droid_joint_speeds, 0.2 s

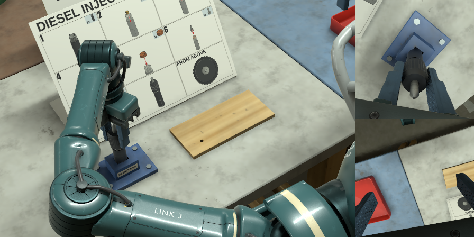R joints 144 31 -91 88 -42 115 -112, 327 -131 367, 0 0 -100, 0 100 0, 110. L joints 118 56 -110 91 -75 93 -29, 481 333 109, 0 0 -100, -88 -48 0, 31. Torso joints 257. Base. Camera -317 545 978, 64 -28 -71, -47 -88 -7

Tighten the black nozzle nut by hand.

[0.00, 0.00, 0.00, 0.00, 0.00, 0.00, 0.00, 0.00, 0.01, 0.00, -0.02, 0.00, 0.00, -0.01, -1.32, 0.78, 0.000, 0.000, 0.000, 0.00]
